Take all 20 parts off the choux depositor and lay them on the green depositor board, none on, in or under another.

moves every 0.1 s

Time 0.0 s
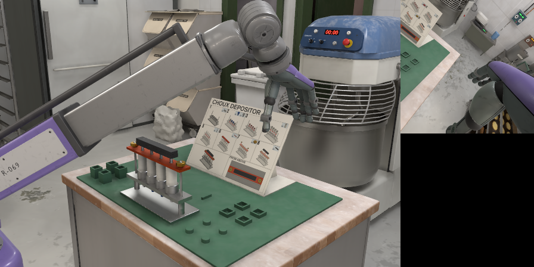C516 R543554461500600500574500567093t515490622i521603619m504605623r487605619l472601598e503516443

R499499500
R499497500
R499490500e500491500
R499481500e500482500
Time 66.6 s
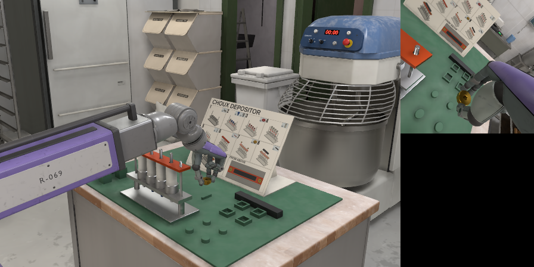C516 R504613520499600500572501570022t514528622i524565623m506565623r492528564l483531557e468566482

R501553498500506499500
R498556500
R497555501
R497549501
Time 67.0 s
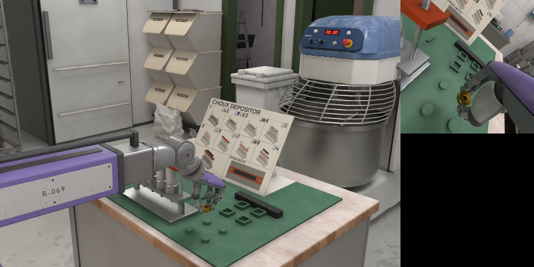C516 R504637520500600500575500566022t513527622i524564623m506564623r492528564l483531557e467583482

R498542501
R499531500
R499521500
R499515499
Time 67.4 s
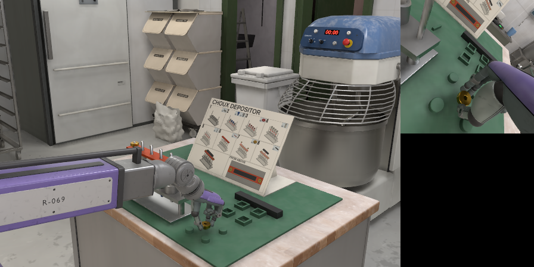C516 R504649521500600500575500566022t513527622i524564623m506564623r492528564l483531557e466595483

R499513499
R500507499
R500502499
Rt502515496m499490496
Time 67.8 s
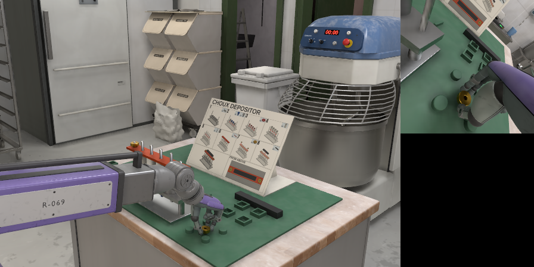C516 R504652520500600500575500566022t513527622i524564623m506564623r492528564l483531557e466598483

hold
hold
Rt501508498i499496499m500495498r500500499
Rt500501500i500501500m501501500r500500501
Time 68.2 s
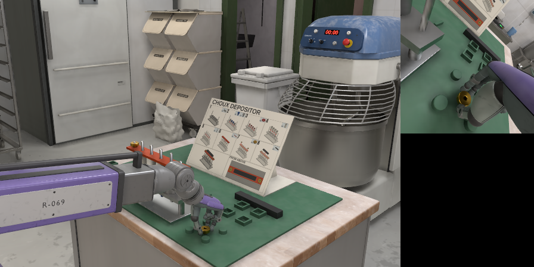C516 R504652520500600500575500566023t514526622i524564623m506564623r492528564l483531557e466598483

Rt499500500r499500500
Ri500501500m500501500r500500499
Rt500500499i500501500m500501500r500500499
Rt500499499i500501500m500501500
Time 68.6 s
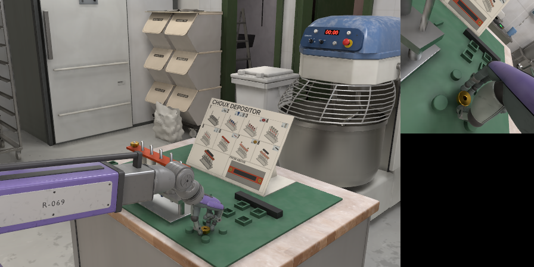C516 R504652520500600500575500566026t513525622i524566623m506566623r492528565l483531557e466598483

Rt500495500i500505500m500505500r500500501
Rt501493500i500508500m500508500r500501506l500500502
Rt502496500l500500509
Rt502499500m500503500r499502508l500500510
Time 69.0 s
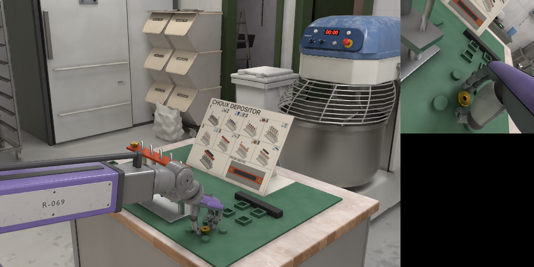C516 R504652520500600500575500566040t514519622i524574623m506574623r492529571l483531562e466598483

Rt501502500i500501500r499502507l499501509
hold
Rr500501503
Rl500501502
R500495499l500501502
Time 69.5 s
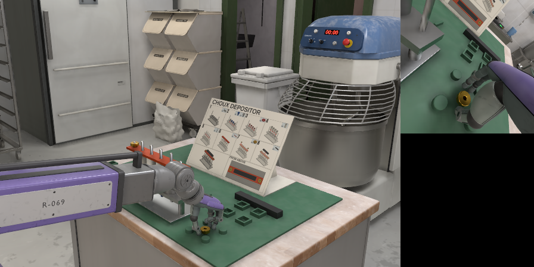C516 R504652520500600500575500566038t515521622i524574623m506574623r492531578l482532569e466598483

R500487499
R500474499
R500461499
R500451499
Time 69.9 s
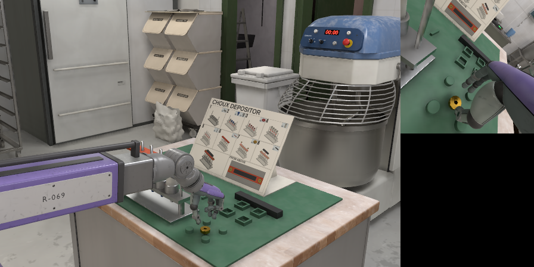C516 R504641520500600500575500566038t515521622i524574623m506574623r492531578l482533570e466590483

R500445499
R500443499
R500442499
R499444500
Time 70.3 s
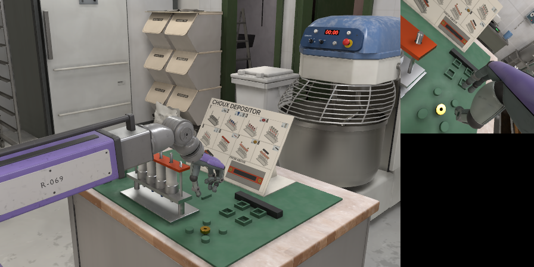C516 R504618520500600500575500566038t515521622i524574623m506574623r492531578l482533570e466573483

R498448502500502500500
R493456509500505501500
R487464517500509501500
R480471526500513500500
